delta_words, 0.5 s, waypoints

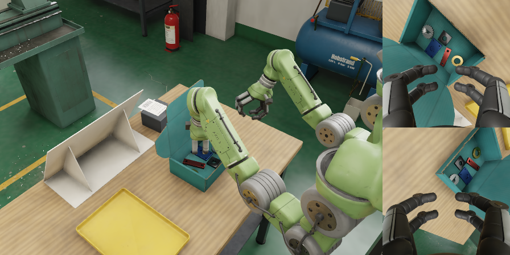R 220 858 1014, -41 90 -14, -90 -42 -14, 31, tips 18 -24 132, 18 23 131, -18 23 131, -18 -23 131. L 30 847 846, -2 97 26, 4 26 -96, 30, tips 18 23 130, 18 -23 130, -18 -23 130, -18 23 131. Base. Camera 1018, 0 67 74, 100 0 0

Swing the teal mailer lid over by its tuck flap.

R left 32 up 38 away 21 tipnear 23 cw 19 tipleft 10t500500500i500500501m500500500r500500500 L left 31 up 56 near 28 tipaway 20 ccw 23 tipright 16 open 1t500500500i500500500m500500500r500500500 B500500500
